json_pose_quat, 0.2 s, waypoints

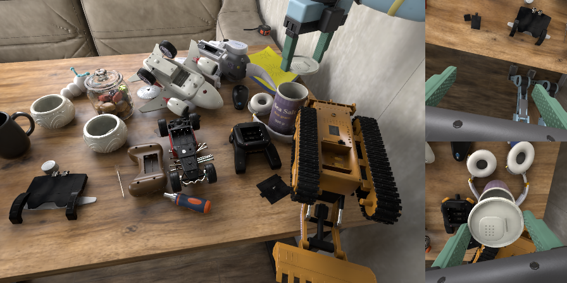R 643 -275 205, 0 0 -100, 26 -97 0, 76. L 409 405 315, 0 0 -100, 0 -100 0, 110. Camera 223 -12 451, 65 -10 -75, -15 -99 0
{"right": {"position": [0.643, -0.275, 0.205], "rotation": [0.000, 0.991, 0.130, 0.000], "gripper": 0.076}, "left": {"position": [0.409, 0.405, 0.315], "rotation": [0.000, 1.000, 0.000, 0.000], "gripper": 0.110}}

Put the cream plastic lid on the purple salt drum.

{"right": {"position": [0.642, -0.275, 0.185], "rotation": [-0.002, 0.992, 0.128, -0.001], "gripper": 0.070}}
